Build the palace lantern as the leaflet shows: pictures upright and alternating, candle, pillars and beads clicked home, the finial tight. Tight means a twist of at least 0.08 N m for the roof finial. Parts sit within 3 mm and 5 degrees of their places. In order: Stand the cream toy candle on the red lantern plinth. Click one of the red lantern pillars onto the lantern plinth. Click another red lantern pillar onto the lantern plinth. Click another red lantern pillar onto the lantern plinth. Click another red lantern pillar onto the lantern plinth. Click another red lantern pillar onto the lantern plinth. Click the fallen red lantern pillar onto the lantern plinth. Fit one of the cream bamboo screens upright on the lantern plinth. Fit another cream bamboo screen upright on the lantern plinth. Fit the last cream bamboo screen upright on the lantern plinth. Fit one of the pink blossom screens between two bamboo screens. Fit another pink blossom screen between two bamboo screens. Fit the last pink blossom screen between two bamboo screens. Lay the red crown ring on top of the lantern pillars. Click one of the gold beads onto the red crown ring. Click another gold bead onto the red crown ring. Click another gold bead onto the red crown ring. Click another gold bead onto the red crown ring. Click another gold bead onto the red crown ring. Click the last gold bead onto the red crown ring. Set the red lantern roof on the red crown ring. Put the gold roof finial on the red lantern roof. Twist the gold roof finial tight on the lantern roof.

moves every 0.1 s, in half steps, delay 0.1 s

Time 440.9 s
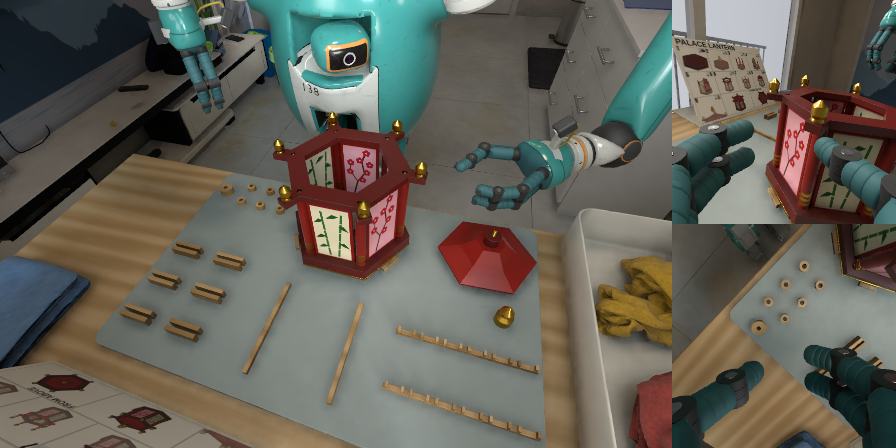C548 R434569400501600497550497414030t500476645i512523646m488523647e370512442 L544587354403506476476490596045t500532646i512469647m488470647e624520400

L489516450534480492500
L491516446540476490500
L493518444546472492500
L495518442550468493500
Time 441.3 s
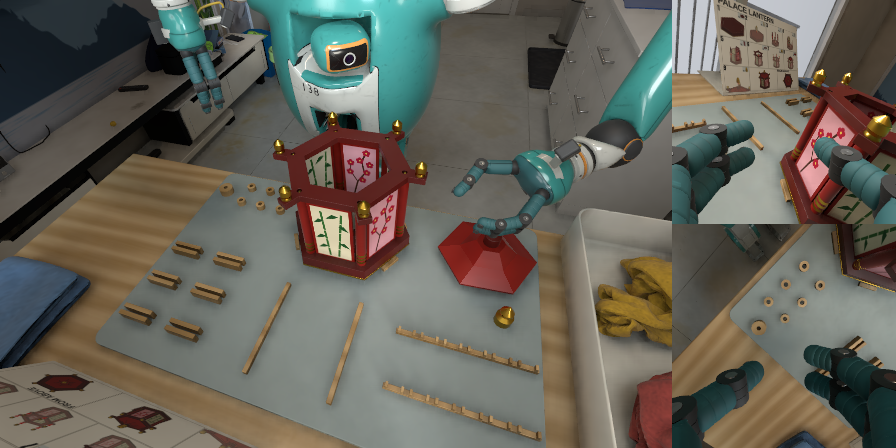C548 R434569400501600497550497414030t500476645i512523646m488523647e370512442 L542591343409520465460467586045t500532646i512469647m488470647e623519399

L497518442552464493500
L501516444554460495500
L503514450558456497500
L506514458560452499500
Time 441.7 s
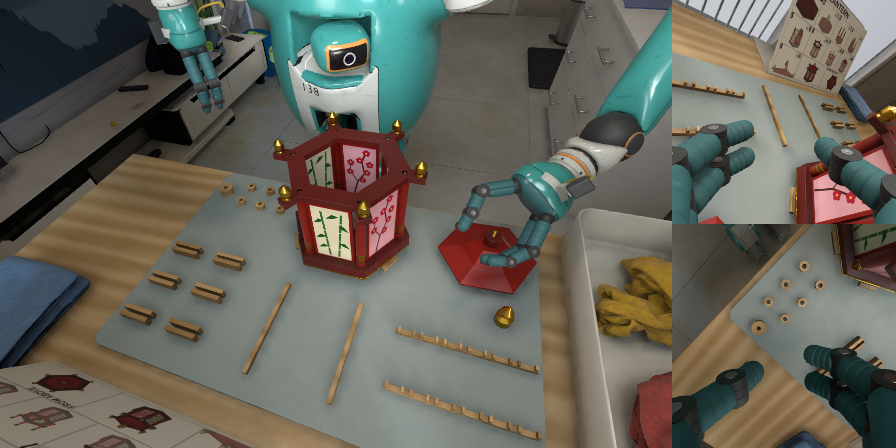C548 R434569400501600497550497414030t500476645i512523646m488523647e370512442 L542596329423542453437438546045t500532646i512469647m488470647e622518397

L508512466562448501500
L512510474562446501500
L514508484560444501500
L514504496560444501500
